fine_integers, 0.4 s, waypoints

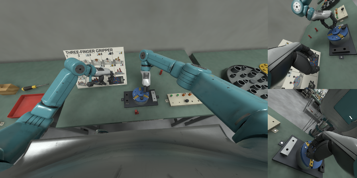R 430 -117 111, -2 -2 -100, -99 17 1, 14, tips 15 33 124, 24 63 125, 6 61 125. L 466 139 171, 0 0 -100, -64 76 0, 30, tips 15 -24 124, 24 -70 125, 6 -69 125. Base. Camera 96 -5 651, 53 -4 -85, -8 -100 0
42973,-11671,11092,20101,-23851,45,1386,1523,3300,12434,2365,6255,12519,601,6118,12514,46581,13881,17139,-10781,29493,-57,3029,1533,-2407,12439,2387,-6954,12525,643,-6918,12496,0,0,0

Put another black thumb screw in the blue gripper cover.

42902,-11785,10922,20177,-23949,72,0,1623,5100,11834,2265,5255,12219,601,5418,12214,46588,13887,17136,-10782,29494,-61,3029,1525,-2383,12444,2386,-6976,12530,641,-6972,12516,6,4,1
